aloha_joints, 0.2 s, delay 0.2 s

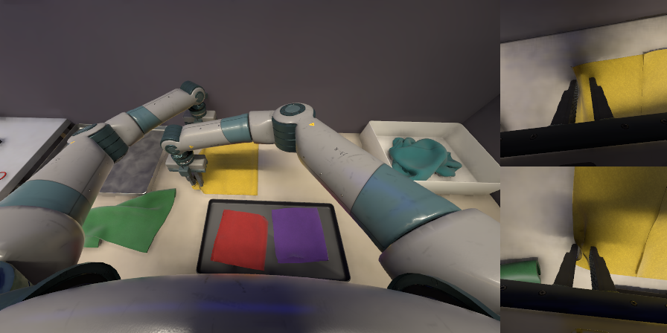R joints 75 -15 -103 74 -102 78 -87, 482 232 13, 0 -1 -100, -1 -100 1, 22. L joints 64 28 -70 69 67 -87 37, 716 229 13, 0 -2 -100, -1 -100 2, 22. Torso joints 749. Base. Camera 126 4 662, 57 2 -82, 3 -100 0
[1.114, 0.487, -1.227, 1.205, 1.165, -1.517, 0.642, 0.17, 1.304, -0.267, -1.791, 1.290, -1.783, 1.370, -1.524, 0.17, 0.749, 0.000, 0.000, 0.000]

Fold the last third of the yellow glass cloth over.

[1.112, 0.474, -1.232, 1.203, 1.156, -1.519, 0.654, 0.09, 1.303, -0.248, -1.796, 1.307, -1.786, 1.366, -1.523, 0.10, 0.748, 0.000, 0.000, 0.000]
